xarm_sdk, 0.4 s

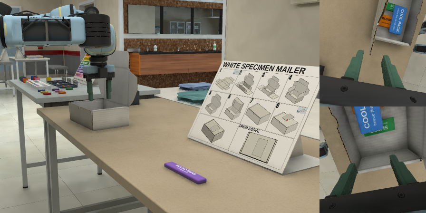R 518 -59 122, 1 0 -100, 100 0 1, 63. L 635 201 253, -4 -34 -94, -100 -1 4, 35. Base. Camera -65 -1356 331, 54 82 -17, 83 -55 0
right.set_servo_cartesian([518.3, -58.7, 122.0, 179.7, -0.1, 90.1])
right.set_gripper_position(491)
left.set_servo_cartesian([634.6, 201.3, 252.8, 177.4, -19.8, -88.8])
left.set_gripper_position(273)
base.move(0.0, 0.0, 0.0)

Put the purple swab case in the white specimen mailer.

right.set_servo_cartesian([509.7, -151.5, 123.6, 179.9, -0.2, 90.3])
right.set_gripper_position(442)
left.set_servo_cartesian([634.6, 201.1, 253.4, 177.4, -19.8, -88.8])
base.move(0.1, 0.0, 0.0)
